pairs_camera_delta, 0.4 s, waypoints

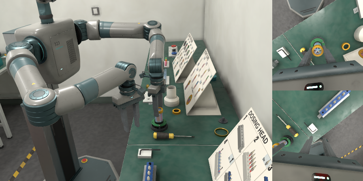R -19 156 1088, 9 89 44, -82 32 -48, 44. L 117 112 1315, 9 90 44, 45 -43 79, 46. Base. Camera 780, -9 -90 -44

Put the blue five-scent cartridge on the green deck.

R: position x=+0 y=-1 z=+0 | L: position x=+1 y=+9 z=+4 rotation rx=+0.2 ry=-0.6 rz=-0.3 grip=-10 | base forward=+0 left=+0 turn_left=+0.0
